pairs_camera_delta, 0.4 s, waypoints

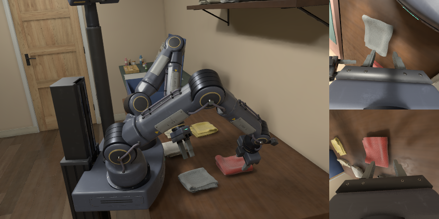R 318 213 1202, -5 60 80, 22 79 -58, 53. L 104 201 1283, 34 93 -16, -41 30 86, 50. Base. Camera 711, -8 -94 -33

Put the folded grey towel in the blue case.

R: position x=+2 y=+1 z=+17 rotation rx=+1.8 ry=-0.3 rz=+0.0 grip=-5 | L: position x=-3 y=+14 z=-13 rotation rx=-1.9 ry=+8.3 rz=+0.7 grip=-1 | base forward=+0 left=+0 turn_left=+0.0
